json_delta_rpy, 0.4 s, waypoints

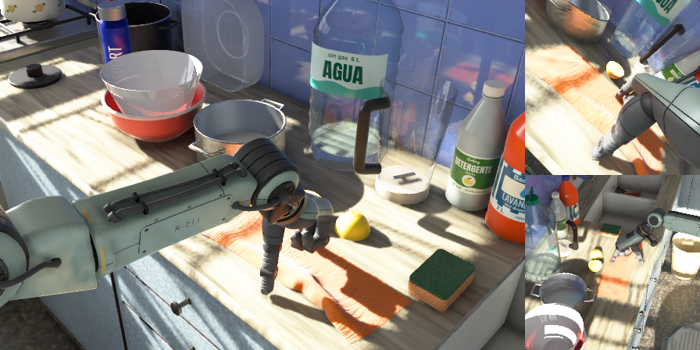R 501 11 18, -3 -1 -100, 97 25 -3, 83, tips 20 -13 147, 20 125 148, 8 53 90, -13 48 80. Camera -19 -455 643, 58 59 -55, 71 -70 0

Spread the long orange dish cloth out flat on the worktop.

{"arm": {"position": {"x": 10.4, "y": -0.3, "z": -0.3}, "rotation": {"roll": -0.1, "pitch": 0.3, "yaw": 0.0}, "thumb": {"thumb_x": -0.2, "thumb_y": 0.3, "thumb_z": 0.1}, "index": {"index_x": 0.0, "index_y": 4.9, "index_z": -1.9}, "middle": {"middle_x": -0.1, "middle_y": -0.2, "middle_z": 0.7}, "ring": {"ring_x": 0.1, "ring_y": 0.0, "ring_z": 0.7}}}
